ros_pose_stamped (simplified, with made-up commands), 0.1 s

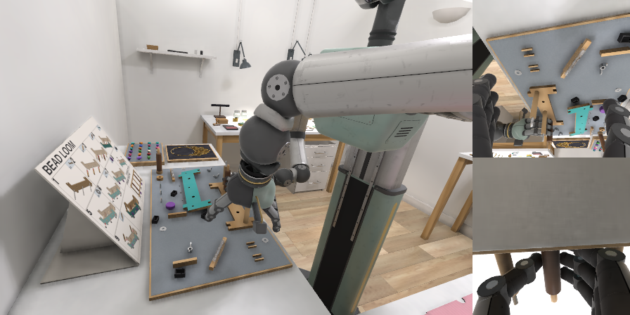R 389 -208 59, 99 -15 -1, 15 99 0, 17, tips 0 -18 145, 23 16 146, 0 16 146, -23 16 146. L 498 105 148, -15 -38 -91, 93 -36 0, 126, tips 0 76 145, 23 -74 147, 0 -74 147, -23 -74 147. Camera 720 466 456, -43 -82 -37, -90 43 9
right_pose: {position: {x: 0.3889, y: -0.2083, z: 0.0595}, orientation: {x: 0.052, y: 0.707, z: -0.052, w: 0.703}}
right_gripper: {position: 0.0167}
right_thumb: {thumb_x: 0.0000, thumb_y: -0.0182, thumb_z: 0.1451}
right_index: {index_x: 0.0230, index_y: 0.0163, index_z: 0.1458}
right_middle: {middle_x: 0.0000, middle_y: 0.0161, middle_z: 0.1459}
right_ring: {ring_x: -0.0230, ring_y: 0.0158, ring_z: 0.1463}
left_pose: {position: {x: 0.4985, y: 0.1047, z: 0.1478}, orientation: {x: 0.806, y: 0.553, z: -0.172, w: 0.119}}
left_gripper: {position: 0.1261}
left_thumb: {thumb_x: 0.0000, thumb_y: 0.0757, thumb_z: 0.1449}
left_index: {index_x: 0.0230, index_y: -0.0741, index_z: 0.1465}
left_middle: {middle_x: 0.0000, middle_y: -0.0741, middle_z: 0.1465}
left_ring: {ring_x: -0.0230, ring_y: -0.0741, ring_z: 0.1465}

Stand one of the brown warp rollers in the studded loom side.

right_pose: {position: {x: 0.3891, y: -0.2083, z: 0.0567}, orientation: {x: 0.052, y: 0.707, z: -0.052, w: 0.703}}
right_gripper: {position: 0.0022}
right_thumb: {thumb_x: 0.0000, thumb_y: -0.0109, thumb_z: 0.1428}
right_index: {index_x: 0.0230, index_y: 0.0132, index_z: 0.1448}
right_middle: {middle_x: 0.0000, middle_y: 0.0123, middle_z: 0.1447}
right_ring: {ring_x: -0.0230, ring_y: 0.0121, ring_z: 0.1446}
left_pose: {position: {x: 0.4984, y: 0.1045, z: 0.1479}, orientation: {x: 0.807, y: 0.553, z: -0.172, w: 0.119}}
